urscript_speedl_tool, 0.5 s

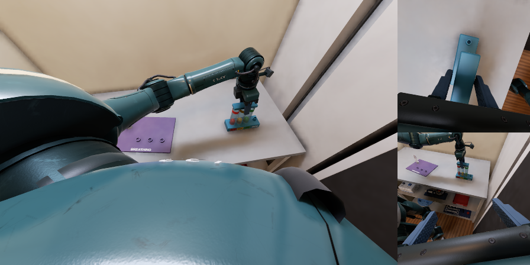R 407 187 -58, -31 58 75, 83 -22 51, 110. L 194 447 436, 18 98 4, 17 1 -99, 44. Base. Head 32 56. Camera 576, 0 82 57, 100 0 0

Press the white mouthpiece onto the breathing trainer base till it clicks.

speedl(in_tool([0.000, 0.000, 0.000, 0.00, 0.00, 0.00]), a=5) # right
rq_move(0) # right
speedl(in_tool([-0.001, -0.001, -0.081, 0.00, 0.00, -0.02]), a=5) # left
rq_move(153) # left
set_base([0.000, 0.000, 0.000])
set_head([0.00, 0.00])
